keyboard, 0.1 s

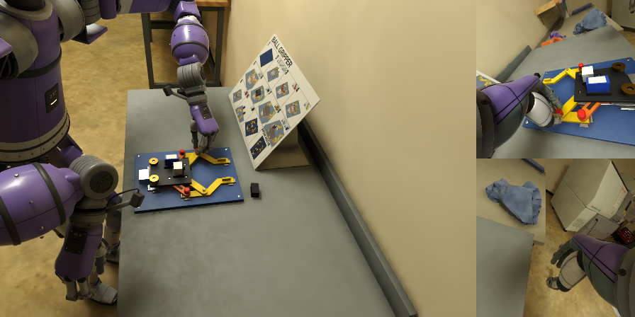R -227 645 279, 0 100 0, -21 0 -98, 28, tips 15 25 124, 24 68 125, 6 69 125, -10 40 66. L -58 689 732, -14 98 -12, -67 0 75, 8, tips 15 -34 124, 25 -59 126, 6 -56 124, -10 -43 56. Base. Camera 1575, 7 70 71, 100 -10 0

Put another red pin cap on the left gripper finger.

L> z2 index 0 -1 0 middle 0 -1 0
